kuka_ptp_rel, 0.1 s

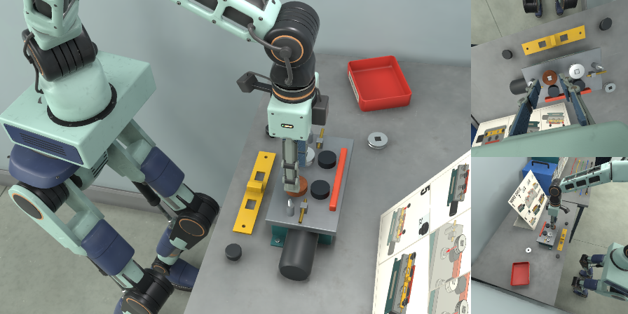R joints 29 28 34 96 -18 61 0, 530 -34 130, 0 0 -100, -18 98 0, 47. Torso joints 330. Camera 772 -605 862, -36 57 -74, 89 44 -10

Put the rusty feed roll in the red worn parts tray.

PTP_REL {A1 -0.16, A2 0.18, A3 -0.12, A4 0.22, A5 -0.13, A6 -0.39, A7 0.17}
